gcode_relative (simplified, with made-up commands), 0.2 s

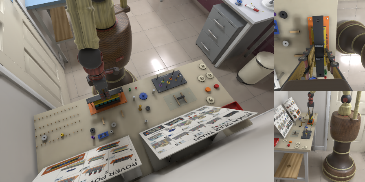R 442 -230 109, 0 0 -100, -98 21 0, 27. Base. Camera 812 -298 774, -38 29 -88, 57 82 2

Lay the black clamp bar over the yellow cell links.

G91 G1 X-0.4 Y0.2 Z-4.2 A0.0 B0.0 C0.0 S0.0
